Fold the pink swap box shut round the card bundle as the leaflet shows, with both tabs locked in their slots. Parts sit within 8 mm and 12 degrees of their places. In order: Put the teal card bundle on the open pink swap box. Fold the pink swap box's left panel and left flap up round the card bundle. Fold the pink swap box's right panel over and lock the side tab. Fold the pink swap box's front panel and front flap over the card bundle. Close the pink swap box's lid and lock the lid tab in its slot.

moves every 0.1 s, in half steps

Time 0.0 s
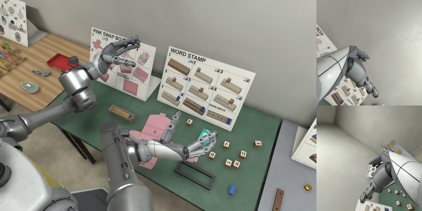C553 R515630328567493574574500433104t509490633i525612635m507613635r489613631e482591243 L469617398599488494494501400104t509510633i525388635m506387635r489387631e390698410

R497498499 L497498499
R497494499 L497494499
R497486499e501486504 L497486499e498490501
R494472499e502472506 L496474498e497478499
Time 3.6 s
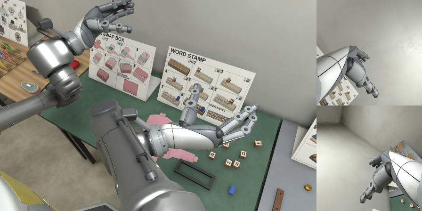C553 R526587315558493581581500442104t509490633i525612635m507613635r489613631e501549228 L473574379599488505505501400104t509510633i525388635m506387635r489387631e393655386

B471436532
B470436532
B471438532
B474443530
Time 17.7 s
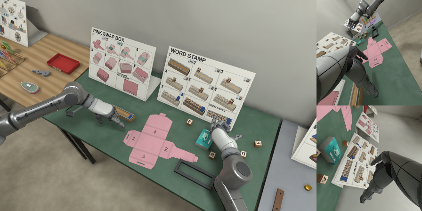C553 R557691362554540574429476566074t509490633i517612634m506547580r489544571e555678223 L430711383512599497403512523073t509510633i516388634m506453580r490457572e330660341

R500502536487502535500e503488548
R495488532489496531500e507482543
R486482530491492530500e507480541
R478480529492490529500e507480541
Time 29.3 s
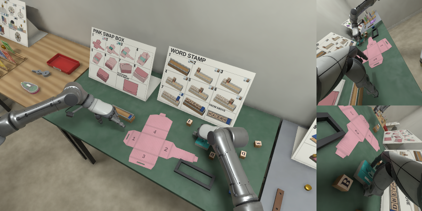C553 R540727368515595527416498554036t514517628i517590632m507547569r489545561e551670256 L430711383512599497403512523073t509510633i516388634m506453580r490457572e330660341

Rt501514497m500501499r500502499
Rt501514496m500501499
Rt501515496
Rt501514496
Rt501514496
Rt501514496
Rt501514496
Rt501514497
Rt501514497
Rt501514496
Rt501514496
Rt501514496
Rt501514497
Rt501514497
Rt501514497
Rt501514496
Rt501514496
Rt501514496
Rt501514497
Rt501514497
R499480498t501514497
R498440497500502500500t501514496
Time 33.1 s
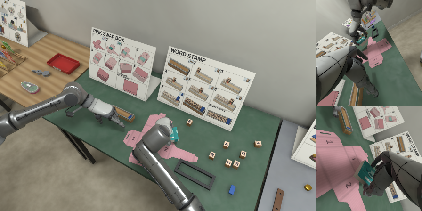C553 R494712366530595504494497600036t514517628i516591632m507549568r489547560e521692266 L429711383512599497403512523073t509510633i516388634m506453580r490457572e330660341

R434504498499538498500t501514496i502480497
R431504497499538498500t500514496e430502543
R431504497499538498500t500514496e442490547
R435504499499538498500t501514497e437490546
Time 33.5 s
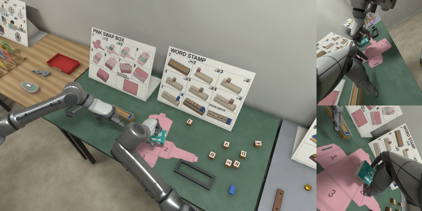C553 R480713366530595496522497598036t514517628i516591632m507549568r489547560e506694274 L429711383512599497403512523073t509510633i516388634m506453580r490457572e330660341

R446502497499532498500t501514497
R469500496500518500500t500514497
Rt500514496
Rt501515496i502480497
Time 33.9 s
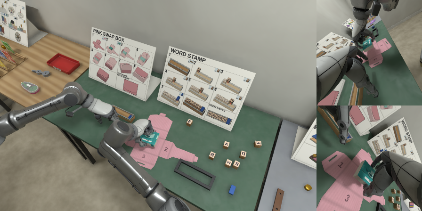C553 R473714365530595491536498593037t514517628i516590632m507549568r489547560e498694278 L429711383512599497403512523073t509510633i516388634m506453580r490457572e330660341

R502498499t500515496
Rt501514496i502481497
Rt500514496
Rt500514496
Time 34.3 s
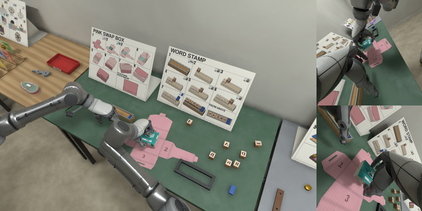C553 R473714365530595491536498593036t514517628i517591632m507549568r489547560e498693278 L429711383512599497403512523073t509510633i516388634m506453580r490457572e330660341

Rt500514497
R502498496t500514497
Rt500514497
Rt500514496i501480497
Rt500515496
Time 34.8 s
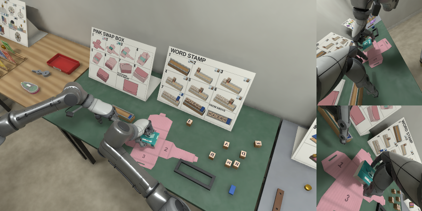C553 R473714365530595491536498593037t514517628i517590632m507549568r489547560e498693278 L429711383512599497403512523073t509510633i516388634m506453580r490457572e330660341

Rt500515496
Rt501515497
Rt500514497
Rt500515497
Rt500515496
Rt500515496
Rt500515496
Rt500515497
Rt500515497
Rt500515497
Rt500515496
Rt500515496
Rt500515496
Rt500515497
Rt500515497
Rt500515497
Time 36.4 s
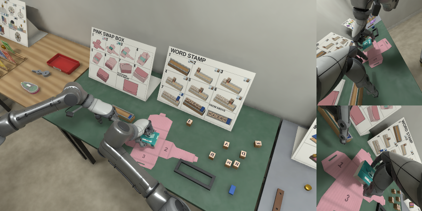C553 R473714365530595491536498593037t514517628i516590632m507549568r489547560e498693278 L429711383512599497403512523073t509510633i516388634m506453580r490457572e330660341

Rt500515496i502480497
Rt500515496
Rt500515496
Rt500515497
Rt500515497i502481498
Rt500515497
Rt500515496i502480497
Rt500515497
Rt500515497
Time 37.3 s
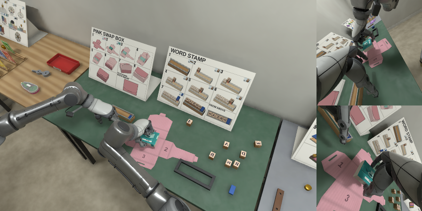C553 R473714365530595491536498593037t514517628i517590632m507549568r489547560e498693278 L429711383512599497403512523073t509510633i516388634m506453580r490457572e330660341

R501508497t500515497
R500538493t500515496
R498562489500502500500t500515496
R499560491t500515496
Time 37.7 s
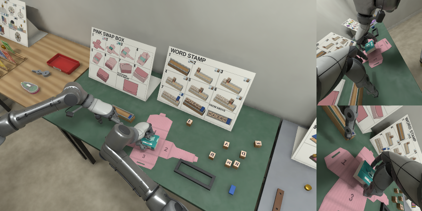C553 R473721364530595491536498593037t514517628i517590632m507549568r489547560e497696275 L429711383512599497403512523073t509510633i516388634m506453580r490457572e330660341

R499538496t500515496i501481497
R501518497t500515496
Rt500514496
Rt500514496
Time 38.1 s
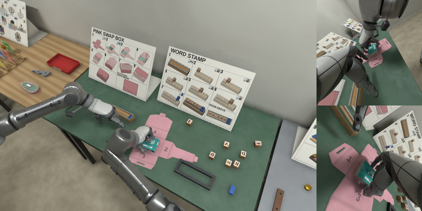C553 R473726364530595491537498593037t514517628i516591632m507549568r489547560e497697274 L429711383512599497403512523073t509510633i516388634m506453580r490457572e330660341

Rt500514497
Rt500514497
Rt500514496
R502496499t500515496
Rt500514496
Rt500514497
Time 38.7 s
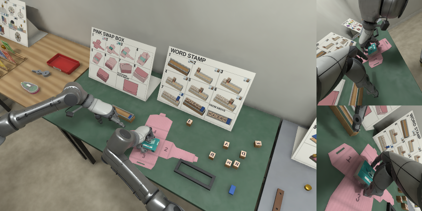C553 R473726364530595491537498593037t514517628i516590632m507549568r489547560e497697274 L429711383512599497403512523073t509510633i516388634m506453580r490457572e330660341

Rt500514497
Rt500514497
Rt500515496
R502498496t500515496i502480497
Rt500509498i501488499
Rt500501500i500498500
Rt500499501i500500501
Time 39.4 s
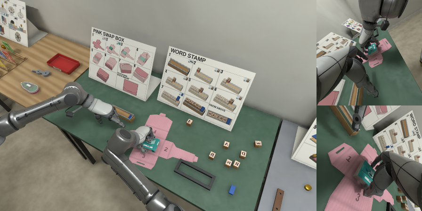C553 R473726364530595491537498593037t514516628i516591632m507549568r489547560e497697274 L429711383512599497403512523073t509510633i516388634m506453580r490457572e330660341

Rt500499501i500500501
Rt500500502i500500502
Rt500500502i500501502
Rt499498504i500504503
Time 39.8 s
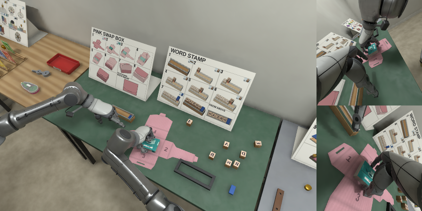C553 R473726364530595491537498593040t513514630i516593634m507549568r489547560e497697274 L429711383512599497403512523073t509510633i516388634m506453580r490457572e330660341

Rt498492504i500507502m500499505r500498504
Ri500504501m500498508r500497507
Rt499493501i500502500m500498508r500497507
Rt499493500m500500506r500499506
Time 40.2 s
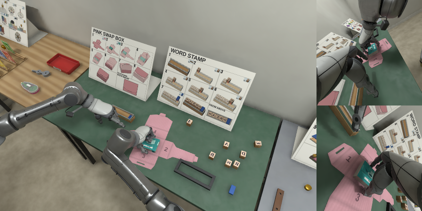C553 R473726364530595490537498593050t511507634i516599636m507547575r489544567e497697274 L429711383512599497403512523073t509510633i516388634m506453580r490457572e330660341

Rt499493500m500501504r500500504
Rt499495500m500501503
R502496499t500499500i500502500r500500502
R503480498503500501500t500510500i500493500m499500500r500500499
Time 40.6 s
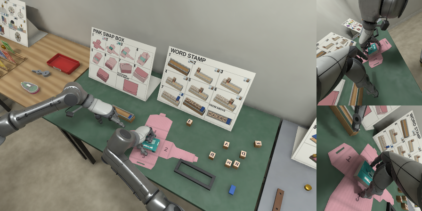C553 R473726364530595491537498593057t510500634i516600636m507547580r489543571e497697274 L429711383512599497403512523073t509510633i516388634m506453580r490457572e330660341

R508442497505498504500t501522500i501482500m500500497r500500497e517488511
R517420494510498512500t500499500i500501500m500500501r500500501e529488505
R533436493517496522500t499492499i500508499r500500502e545500481
R546468489521496529500t498489499e560510456
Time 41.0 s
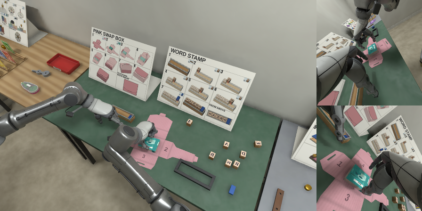C553 R476714364522598498536494593049t511506634i516596636m507547580r489543571e503696272 L429711383512599497403513523073t509510633i516388634m506453580r490457572e330660341

R548488490523494532500e561516439
R547496488523494532500i500501500e552520430
R547500488525494531500e545522426
R550500489526496533500
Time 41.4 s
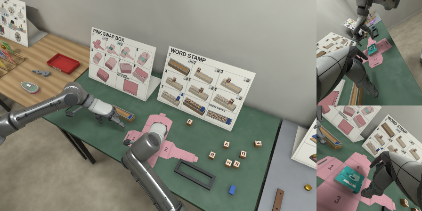C553 R484713363502599512534488593054t511503634i516599635m507547580r489544571e514700259 L429711383512599497403512523073t509510633i516388634m506453580r490457572e330660341

R550500489526496533500
R548500490526494533500
R548502490526494533500
R541502490521496529500
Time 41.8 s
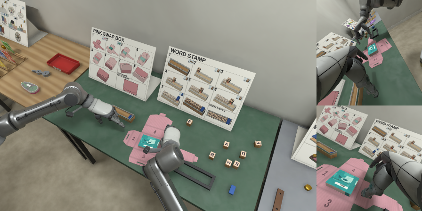C553 R493713362476592531534478591054t511503634i516599635m507547580r489544571e520704244 L429711383512599497403512523073t509510633i516388634m506453580r490457572e330660341

R524500494513498516500
hold
hold
R499500498
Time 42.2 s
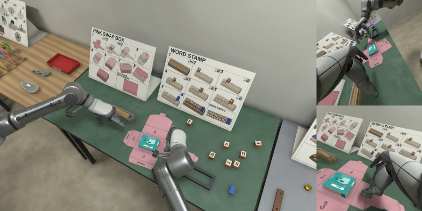C553 R496713362469588536535476590054t511503634i516599635m507547580r489544571e522704239 L429711383512599497403512523073t509510633i516388634m506453580r490457572e330660341

hold
hold
hold
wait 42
R497506499t500502500i500498500 L513502494t501497501i500505502
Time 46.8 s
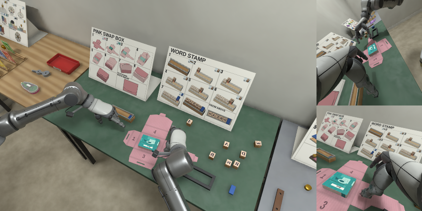C553 R496713362469588536535476590054t511503634i516599635m507547580r489544571e522704239 L430711383512599497403512523073t509510633i516388634m506453580r490457572e330660341

R497512502t501506499i500495500 L524508489t501494501i500510502
R498516504t502509496i500492496 L530510488t502491501i500512501
R498516504t502510493i500490493 L530510488t502490500i500511500
R497516502t503509490i500490490 L528510489t502491500i500509498
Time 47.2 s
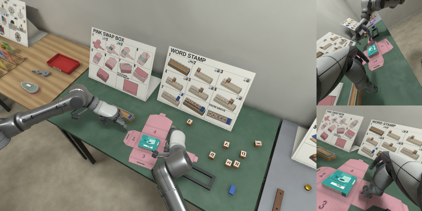C553 R495716363469588536535476591040t513513630i516589631m507547580r489544571e520705239 L435713382512599497403512523057t510500634i517401636m506453580r490457572e333662342

R498516501t502509492i500491492 L529510486500502500500t502491498i500509495
R498516501t502509496i501491496 L529508486t502491495i500509492
R500516500t501507499i501491499 L528508489t503490492i500509490
R499518498t501505500i501495500 L528512489t502490490i500509493
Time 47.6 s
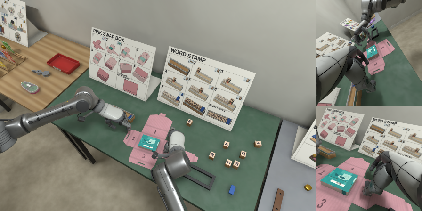C553 R495720364469588536535476591021t515524622i517576624m507547580r489544571e519706239 L441716379512599497404512524034t513485627i517417625m506453580r490457572e338664342

R499518498i500495500 L524516489t502490493i500509497
R499516498t501503500 L520520490t502491496i501510499
R501516497t499498500i500496499 L516524492t501493499i501505500
R501516497t500505499i502491497m500500497r500500498 L511528495i501504500
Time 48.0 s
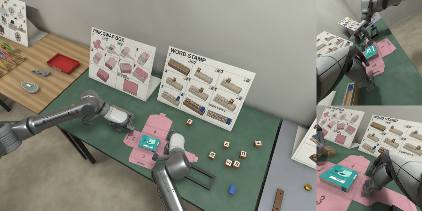C553 R495724363469588536535476591017t516526622i518572624m507547580r489544571e517707238 L445720378512599497404512524020t515476622i517426624m506453580r490457572e342667342

R499518496t500503500i500500499m500499500r500499500 L505528497t500496500i500502500
R496524493t500506499i500498499m500500499r500500499 L501530497t499505501
R493532490t500500501i499504501m500500501r500500501 L501528497t500498499i501507498m500500499r500500498
R496522493t500499500m500500501 L501518497t500498500i500501500m500499500r499500500
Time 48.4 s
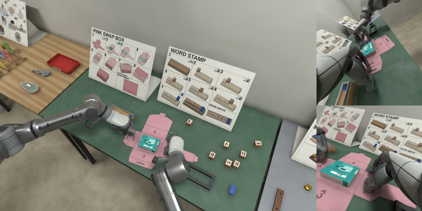C553 R494728362469588536535475590009t517534620i518570623m507547579r489543571e516708236 L446727377512599497404512524016t516475622i518431623m506453580r490457571e343670341

R499516496 L501506497t500497499i500501499
Rt499494503i500501501 Lt500497500i499497500m500500501r500500501
Rt499493503
Rt499492503 Li500499501
Rt498491503
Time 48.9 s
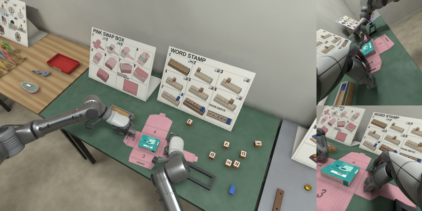C553 R494728362469588535535476591010t517534620i518572624m507547580r489543571e516708236 L446727377512599497404512524014t516471622i518428623m507453580r489457571e344670341

Rt498490504
Rt498489504 L501498502
Rt498489504
Rt498488504
Rt498487505
Rt498486505
Rt497486505 L503504498
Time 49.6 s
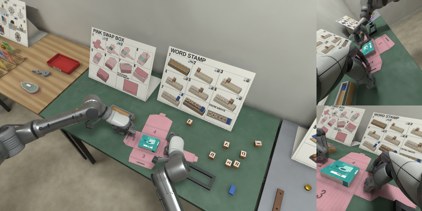C553 R495728363469588536535476591011t517533621i518572624m507547580r489543571e516708236 L446727378512599497404512524014t516471622i518428624m507453580r489457571e344670341

Rt497485504 L505512497
Rt497484504 L511514495
L517508494
Rt497483504 L516502492
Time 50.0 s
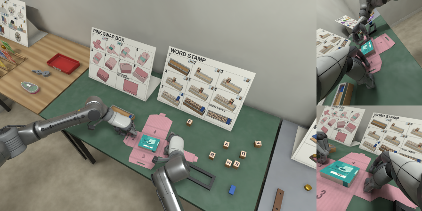C553 R495728363469588536535476591011t517532622i518572624m507547580r489543571e516708236 L447729377512599497404512524014t516471621i518428624m507453580r489457571e346671340

L510502493
Rt497482504 L507502496t500499501
Rt497482504 Lt500498501
Rt497481504
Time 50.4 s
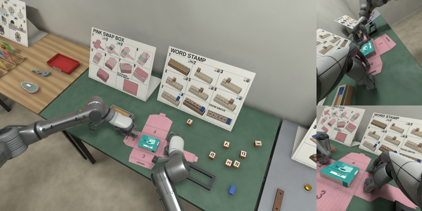C553 R495728363469588536535475591012t517532622i518572624m507547580r489543571e516708236 L449729377512599497404512524017t516474622i518428624m507453580r489457571e347672341

Lt501496501
Rt497480504
L503500498t501495501
Rt496480504 L502496499t501495500
Rt496479504 L503490498t501494500
L505484497t501494499
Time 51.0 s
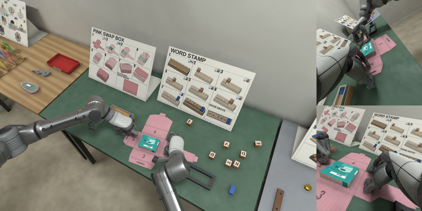C553 R495728363469588536535476591012t516531622i518572624m507547580r489543571e516708237 L449728377512599497404512524016t516473624i518428624m507453580r489457571e346671341

Rt496479504 L508482495
L515482493500500500500t501494498
Rt496478504 L518486491
L520490490t502491497
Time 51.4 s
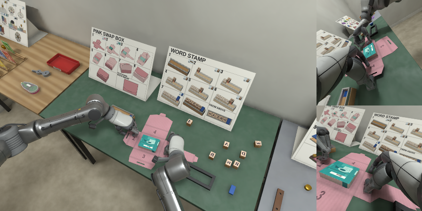C553 R495728363469588536535475591013t516530622i518572624m507547580r489543571e516708237 L450725376511599497403512523019t515476624i518428624m507453580r489457571e347670341

L520494490
R496520493 L521494491t503486496
Rt496478504 L513490494t503483496
L499482498499500496500t504481495
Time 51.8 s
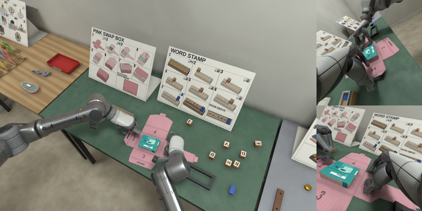C553 R495727363469588536535475591014t516530622i518572624m507547580r489543571e516708237 L452723375511599497403512523017t516474622i518428624m507453580r489457571e348670342

L480490506497500492500t503486496
Rt496478503 L463512512497500488500
L464530514498502489500t501498500
L480534506497506492500t500501501
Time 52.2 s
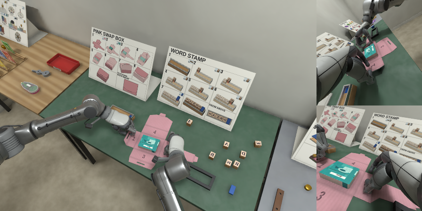C553 R495727363469588536535476591014t516529622i518572624m507547580r489543571e516708237 L447725377518598496405518524004t518461619i518428624m507453580r489457571e343671340

L502526499499506496500t499508503
Rt496478503 L515514493t498509503
L516502492500500500500
Lt499504501
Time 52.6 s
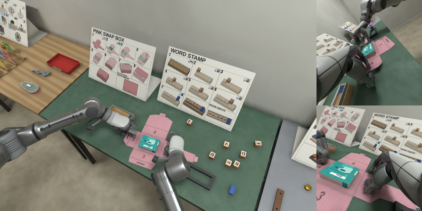C553 R495727363469588536535476591014t516529622i518572624m507547580r489543571e516708237 L448728377520598495406521526012t516469622i518428624m507453580r489457571e345673339

L505494497500502500500t500503501
L502486496500506500500
L505480497500508500500t500501500
L507478496
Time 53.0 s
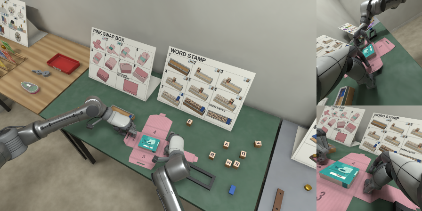C553 R495727363469588536535476591014t516529622i518572624m507547580r489543571e516708237 L449727376520598494406521528015t516472623i518428624m507453580r489457571e346672340

L511480495t500499500e507488510
L515482493
L513486494t500499500
Rt496479503
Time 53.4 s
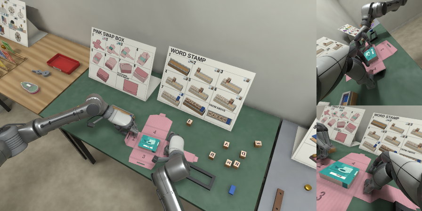C553 R495727363469588536535476591014t516529622i518572624m507547580r489543571e516708237 L451723375519598494407520530015t516472623i518428624m507453580r489457571e346670341

hold
Lt501498499
hold
hold
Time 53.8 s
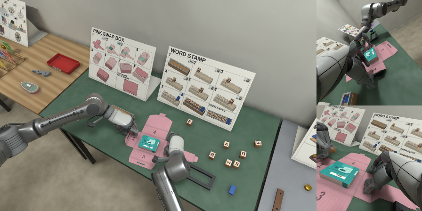C553 R495727363469588536535476591014t516529622i518572624m507547580r489543571e516708237 L451723375519598494407520530015t516472622i518428624m507453580r489457571e346670341

hold
L502500496t501498500
hold
Rt497480504
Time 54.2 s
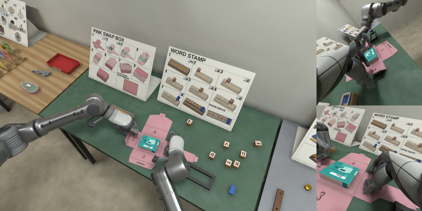C553 R495727363469588536535476591014t516529622i518572624m507547580r489543571e516708237 L451723375519598494407520530014t516471622i518428624m507453580r489457571e346670341

hold
hold
L509500496
L516500492
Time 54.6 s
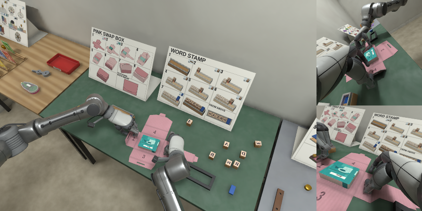C553 R495727363469588536535476591014t516529622i518572624m507547580r489543571e516708237 L452723375519598494407520530014t516471622i518428624m507453580r489457571e347671341

L521500491
L518502491
L513504494
L511506495499500498500
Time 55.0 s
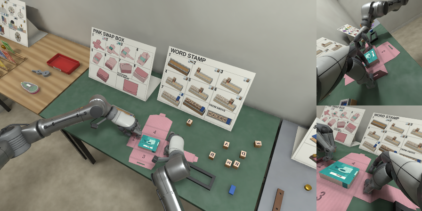C553 R495727363469588536535476591014t516529622i518572624m507547580r489543571e516708237 L455723373519598493407520530014t516471622i518428624m507453580r489457571e349671341

Rt497481504 L509508496498500489500t500498500
L510508493495500482500
L508508495492498477500
L505508497490500473500
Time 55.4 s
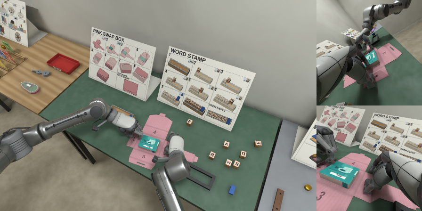C553 R495727363469588536535476591014t516529622i518572624m507547580r489543571e516708237 L458725372530595490409531529013t516470622i518428624m507453580r489457571e349675339

L503510498491500472500
Rt497481503 L503510498494500476500
L501510497t500501500
L501504497500500500500
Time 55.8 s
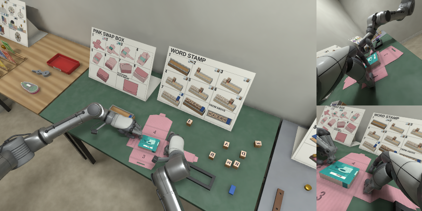C553 R495727363469588536535476591014t516529622i518572624m507547580r489543571e516708237 L459726372544589486415546527012t517469622i518428624m507453580r489457571e350681335

L496494501504500514500
Rt497482504 L488486503506500524500t500503501
L481488508510500530500
L477502508510500530500t500502501
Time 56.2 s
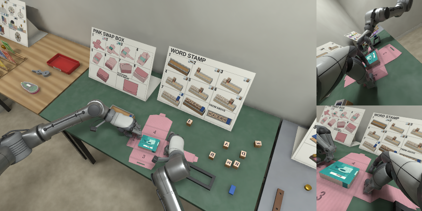C553 R495727363469588536535476591014t516530622i518572624m507547580r489543571e516708237 L456725373531595490410533529014t516470622i518428624m507453580r489457571e348676338

L478514507508500523500t500502501e499474517
L486520504504500514500t500501500e504486509
L494516502502500506500t500499500
L502510499t500499500
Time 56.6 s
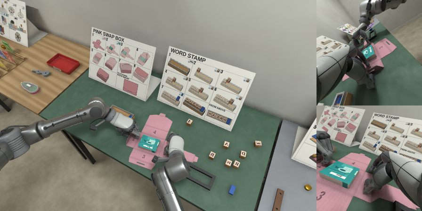C553 R495727363469588536535476591014t516529622i518572624m507547580r489543571e516708237 L452728375520598493407521529015t516471622i518428624m507453580r489457571e348672340

L508504495
L513504494
L510500493
L508494495
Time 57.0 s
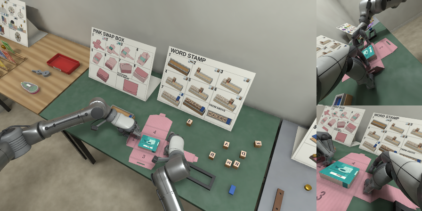C553 R495727363469588536535476591014t516530622i518572624m507547580r489543571e516708237 L453728374519598494407520529015t516472622i518428624m507453580r489457571e349672341

L508486495t500499500
L508478495
L511474495t501497499
L515476493t501496499
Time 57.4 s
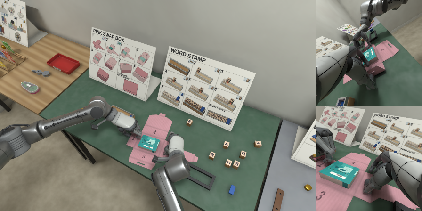C553 R495727363469588535535476591014t516530622i518572624m507547580r489543571e516708237 L454726374520598493407521529017t516474623i518428624m507453580r489457571e349671341

L521478491t501494499
L522480490
L526484488t502492498
L527490487t502491498
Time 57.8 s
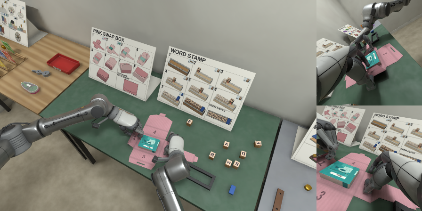C553 R495727363469588536535476591014t516530622i518572624m507547580r489543571e516708237 L458721373519598494407520529018t516475622i518428624m507453580r489457571e351670342

Rt497482504 L527500487t502491499
L525510486t501493500
L522508490
Rt497483504 L521502491
